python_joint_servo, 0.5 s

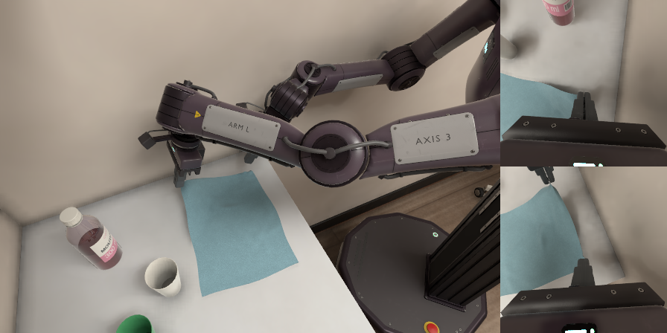R joints 36 -7 -43 72 -37 -74 53, 570 134 825, 43 19 -88, 49 -87 5, 0. L joints 67 17 -44 35 -71 -59 130, 700 274 840, 23 25 -94, 73 -68 0, 1. Torso joints 696. Camera 330 632 1445, 28 -58 -76, -93 -38 -5
right.servo_j([0.635, -0.125, -0.756, 1.256, -0.641, -1.284, 0.922])
right.gripper.move(0.000)
left.servo_j([1.172, 0.295, -0.775, 0.607, -1.232, -1.021, 2.270])
left.gripper.move(0.001)
torso.move(0.696)

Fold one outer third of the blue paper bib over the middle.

right.servo_j([0.664, -0.143, -0.801, 1.105, -0.532, -1.175, 0.931])
right.gripper.move(0.026)
left.servo_j([1.172, 0.296, -0.775, 0.609, -1.233, -1.022, 2.272])
left.gripper.move(0.000)
